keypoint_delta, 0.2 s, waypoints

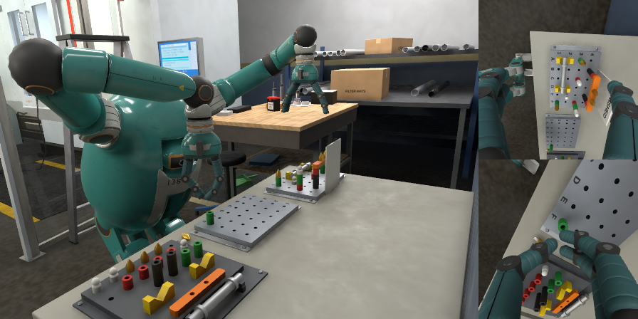R -96 294 763, -1 100 -1, 100 1 2, 1, tips 0 -9 145, 12 9 146, -12 9 146. L 217 164 1176, 0 100 0, 82 0 -58, 126, tips 0 75 145, 12 -74 147, -12 -74 147. Base. Camera 390, -1 27 96, 100 4 0

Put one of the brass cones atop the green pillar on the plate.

R488498489480499493518500505t500490500i500508500m500509500 L499500499499499499502499503 B500500500
